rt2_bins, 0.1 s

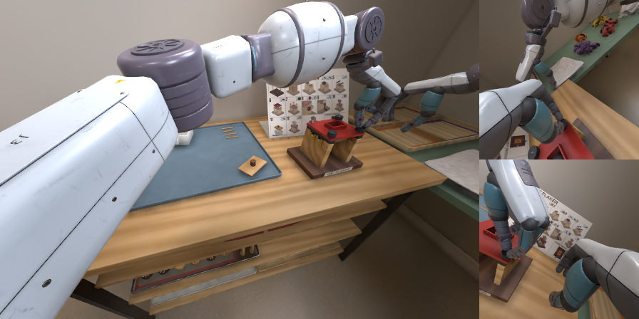R 703 -589 167, 11 5 -99, 99 11 11, 45, tips 22 25 153, 29 90 155, 6 91 154. L 689 -451 175, 1 -1 -100, 7 100 -1, 0, tips 19 -48 151, 25 -71 152, 9 -55 79. Camera 263 -8 401, 78 -8 -62, -11 -99 0

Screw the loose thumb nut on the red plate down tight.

0 128 128 128 128 128 128 158 128 128 128 128 128 128 128 128 128 128 128 130 128 128 128 255 128 128 128 128 128 128 128 128 128
